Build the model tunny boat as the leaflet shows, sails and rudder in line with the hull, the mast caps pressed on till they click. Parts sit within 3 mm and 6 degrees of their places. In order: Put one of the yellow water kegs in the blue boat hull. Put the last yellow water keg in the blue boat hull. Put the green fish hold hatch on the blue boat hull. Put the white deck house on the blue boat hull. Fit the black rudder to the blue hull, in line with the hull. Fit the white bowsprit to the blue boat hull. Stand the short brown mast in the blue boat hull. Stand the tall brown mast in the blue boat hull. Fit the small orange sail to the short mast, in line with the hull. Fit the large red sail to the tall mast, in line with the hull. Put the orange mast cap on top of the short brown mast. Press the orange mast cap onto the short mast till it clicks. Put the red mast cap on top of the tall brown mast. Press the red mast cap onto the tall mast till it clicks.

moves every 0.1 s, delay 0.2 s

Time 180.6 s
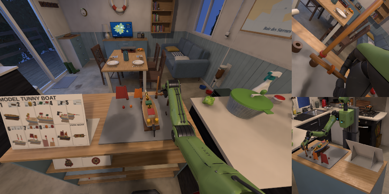C541 R540624402511598516486486598000t518535606i519555607m506544565r490542558e543605304 E496541

R537485497513501491500
R546489494514501489500
R549491493513501487500
R548492492512501486500
R545492490512500485500
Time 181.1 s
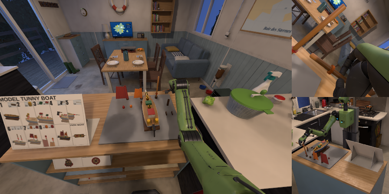C541 R555613402523590536484467593000t518535606i519555607m506544565r490542558e552610299 E496541

R542491487511499484500
R539491485511499484500
R535491483510498484500
R531491483509497483500
R527490484509496483500
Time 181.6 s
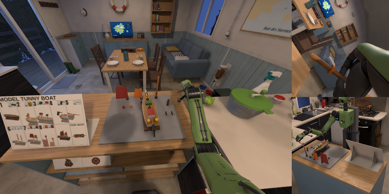C541 R578608397545572553472455585000t518535606i519555607m506544565r490542558e567617288 E496541

R524489486508496483500
R520488487508495483500
R515485486508494483500
R510485485507494484500
R505484484507493484500
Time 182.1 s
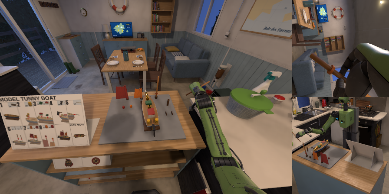C541 R592602390559546566452453575000t518535606i519555607m506544565r490542558e582618274 E496541

R500485484506492484500
R496486484506492484500
R494486484506491484500
R491487484506490485500
R488489483505489485500
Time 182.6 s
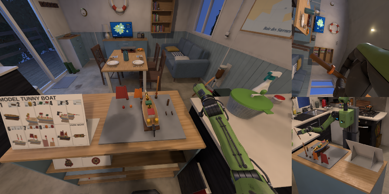C541 R594593382559520578431462562000t518535606i519555607m506544565r490542558e595615263 E496541

R485491483505489486500
R484492484504489487500
R486494487503491490500
R490496491502494493500
R494498496
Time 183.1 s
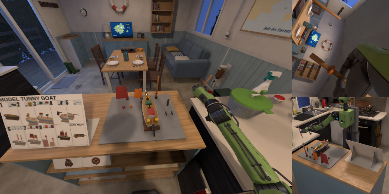C541 R587587374546498589413478544000t518535606i519555607m506544565r490542558e605609253 E496541

R498499499500499499500
hold
R500500500
hold
hold
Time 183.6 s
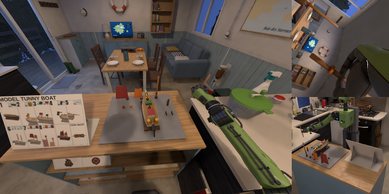C541 R584586371540494591410482539000t518535606i519555607m506544565r490542558e607606251 E496541

B500500504
B500500514
B500500530
B500500546
R498500501 B500500560
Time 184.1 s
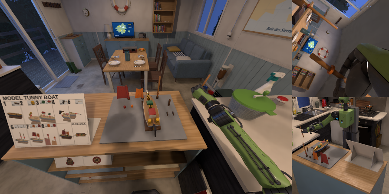C541 R584586371540494591410482539000t518535606i519555607m506544565r490542558e607607250 E496541

B500500569
B500500574
B500500574
B500500572
B500500566
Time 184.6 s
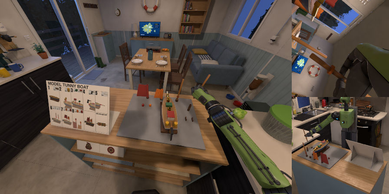C541 R584586371540494591410482539000t518535606i519555607m506544565r490542558e608607248 E496541

Rt500502500i500495498 B500500555
B500500542
B500500527
hold
R501500499
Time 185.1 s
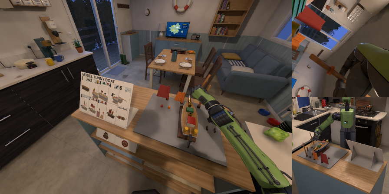C541 R584586371541494591410482539001t518534607i519554607m506544565r490542558e608607250 E496541

hold
hold
hold
hold
E497500
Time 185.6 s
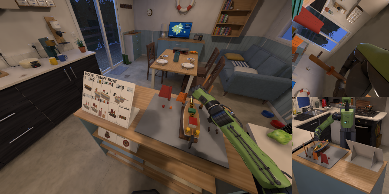C541 R584586371540494591410482539001t518534607i519554607m506544565r490542558e607606251 E496541

E479500
E449499
Rt500504498i501497498 E417498
E398498
E402498
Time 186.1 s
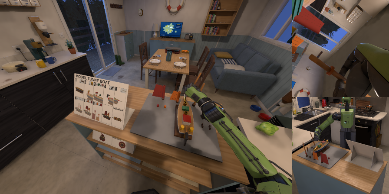C541 R568586379530494595406482529001t518534607i519554607m506544565r490542558e604606262 E490541

E427498
hold
hold
hold
hold
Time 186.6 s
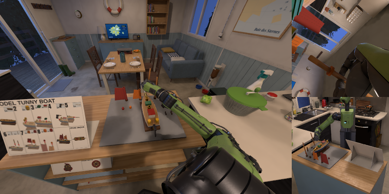C540 R503586394490494599402482489001t517534607i519554607m506544565r490542558e582607301 E466540

hold
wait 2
R500500496502498498500
R499501492503496495500
R498502486505495493500
R496504483505494492500
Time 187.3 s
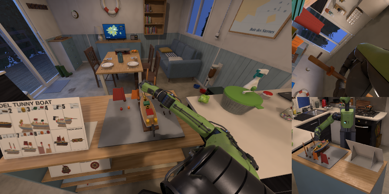C540 R501586393487493599402485486001t517534607i519554607m506544565r490542558e582606302 E466540

R496507485505494492500
R497510488504496494500
R498512492503499496500
R498512496
R499508498
